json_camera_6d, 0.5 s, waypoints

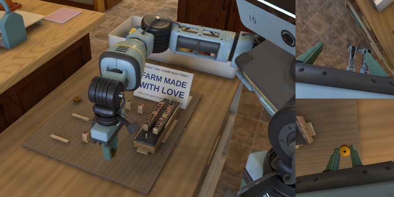R -106 152 922, -2 81 59, -37 54 -75, 26. L 159 193 431, -2 81 59, -23 -58 78, 110. Base. Camera 737, 2 -81 -59
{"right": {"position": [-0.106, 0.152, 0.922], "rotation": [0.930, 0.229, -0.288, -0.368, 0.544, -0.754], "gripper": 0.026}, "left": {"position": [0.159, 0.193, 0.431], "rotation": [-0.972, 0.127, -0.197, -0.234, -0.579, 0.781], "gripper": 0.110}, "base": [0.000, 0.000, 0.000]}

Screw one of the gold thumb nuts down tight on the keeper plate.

{"right": {"position": [-0.029, 0.078, 0.940], "rotation": [0.786, -0.359, 0.503, 0.618, 0.475, -0.627], "gripper": 0.016}, "left": {"position": [0.159, 0.192, 0.431], "rotation": [-0.972, 0.126, -0.197, -0.234, -0.579, 0.781], "gripper": 0.110}, "base": [0.000, 0.000, 0.000]}
